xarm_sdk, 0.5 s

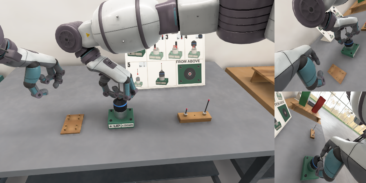R 750 59 968, -4 -1 -100, -72 -70 4, 10, tips 25 36 133, 26 80 135, 9 54 93. L 840 269 1015, 0 0 -100, -68 73 0, 13, tips 24 -35 133, 26 -82 136, 9 -55 93. Camera 298 224 1343, 72 -38 -58, -46 -89 1
right.set_servo_cartesian([750.5, 59.0, 967.7, 177.9, 1.0, -45.9])
right.set_gripper_position(70)
right.move_thumb(24.5, 36.5, 132.7)
right.move_index(26.0, 79.5, 135.2)
right.move_middle(8.8, 53.9, 92.9)
left.set_servo_cartesian([839.5, 269.3, 1014.7, 180.0, -0.1, -137.2])
left.set_gripper_position(93)
left.move_thumb(24.2, -34.7, 133.4)
left.move_index(26.1, -81.5, 135.7)
left.move_middle(8.8, -54.6, 92.8)

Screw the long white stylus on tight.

right.set_servo_cartesian([750.9, 52.8, 968.3, 177.5, 0.0, 18.4])
right.set_gripper_position(73)
right.move_thumb(24.1, 36.2, 132.6)
right.move_index(25.5, 79.9, 135.2)
right.move_middle(8.8, 54.0, 93.1)
left.set_servo_cartesian([839.3, 268.5, 1014.5, 180.0, -0.1, -137.2])
left.move_thumb(24.3, -34.0, 133.8)
left.move_middle(8.0, -54.8, 92.8)
